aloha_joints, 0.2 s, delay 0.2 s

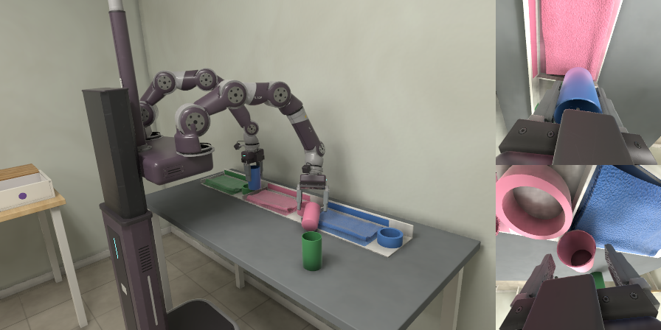R joints 22 63 20 70 -31 49 -28, 397 -415 63, -41 -25 -88, 53 -85 0, 86. L joints -36 42 35 71 0 31 -55, 419 -68 108, 0 0 -100, -100 1 0, 57. Torso joints 786. Base. Camera -525 -1181 593, 61 74 -28, 76 -65 -7
[-0.622, 0.739, 0.618, 1.241, -0.004, 0.543, -0.956, 0.61, 0.377, 1.102, 0.346, 1.224, -0.537, 0.856, -0.495, 0.92, 0.786, 0.000, 0.000, 0.000]

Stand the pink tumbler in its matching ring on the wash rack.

[-0.622, 0.739, 0.618, 1.241, -0.004, 0.544, -0.956, 0.51, 0.391, 1.132, 0.360, 1.209, -0.562, 0.823, -0.480, 0.92, 0.786, 0.000, 0.000, 0.000]
